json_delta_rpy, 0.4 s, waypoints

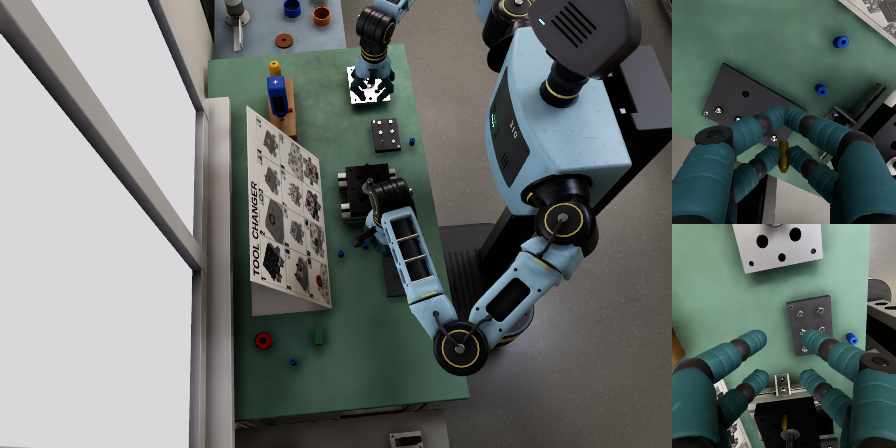R 349 -283 1000, 0 0 -100, -99 16 0, 26, tips 19 -21 131, 19 21 131, -19 21 131, -19 -21 131. L 363 119 967, 0 0 -100, 52 -86 0, 0, tips 19 5 129, 19 -4 130, -19 -9 130, -19 9 130. Base. Camera 482 577 2106, -1 -41 -91, -100 8 -2

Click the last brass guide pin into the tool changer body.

{"right": {"position": {"x": -0.2, "y": -0.1, "z": 0.0}, "rotation": {"roll": 0.1, "pitch": 0.0, "yaw": 0.0}, "thumb": {"thumb_x": 0.0, "thumb_y": 0.0, "thumb_z": 0.3}, "index": {"index_x": 0.0, "index_y": 0.9, "index_z": 0.1}, "middle": {"middle_x": 0.0, "middle_y": 0.1, "middle_z": -0.1}, "ring": {"ring_x": 0.0, "ring_y": 0.2, "ring_z": -0.1}}, "left": {"position": {"x": 19.9, "y": -75.3, "z": -0.7}, "rotation": {"roll": -0.2, "pitch": -0.1, "yaw": -0.5}, "thumb": {"thumb_x": 0.0, "thumb_y": -20.3, "thumb_z": -12.7}, "index": {"index_x": 0.0, "index_y": 32.0, "index_z": -24.3}, "middle": {"middle_x": 0.0, "middle_y": 33.5, "middle_z": -22.7}, "ring": {"ring_x": 0.0, "ring_y": -33.5, "ring_z": -22.7}}, "base": {"forward": 0.0, "left": -0.1, "turn_left": 0.0}}
